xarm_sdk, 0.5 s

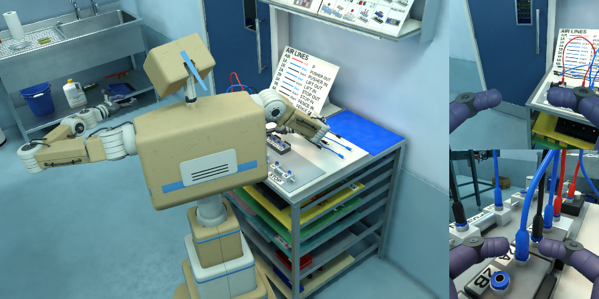R 442 -390 76, 70 70 -15, 71 -71 0, 25, tips 0 -21 130, 0 20 131. L 477 197 372, 64 -76 -9, -76 -65 -1, 40, tips 0 29 130, 0 -28 131. Base. Camera -1152 179 1157, 79 -18 -58, -30 -95 -10
right.set_servo_cartesian([442.1, -389.8, 76.3, 178.7, -81.5, 46.2])
right.set_gripper_position(168)
right.move_thumb(0.0, -21.2, 129.7)
right.move_index(0.0, 20.3, 131.0)
left.set_servo_cartesian([477.4, 196.6, 372.2, -176.6, -84.9, -53.1])
left.set_gripper_position(272)
left.move_thumb(0.0, 28.7, 129.7)
left.move_index(0.0, -28.2, 131.0)
base.move(0.0, 0.0, 0.0)

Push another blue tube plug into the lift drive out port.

right.set_servo_cartesian([419.0, -411.0, 178.2, 178.9, -81.6, 46.0])
right.set_gripper_position(272)
right.move_thumb(0.0, -28.2, 130.7)
right.move_index(0.0, 27.3, 130.5)
left.set_servo_cartesian([477.1, 196.5, 372.3, -176.5, -84.9, -53.2])
left.set_gripper_position(273)
left.move_thumb(0.0, 28.8, 129.7)
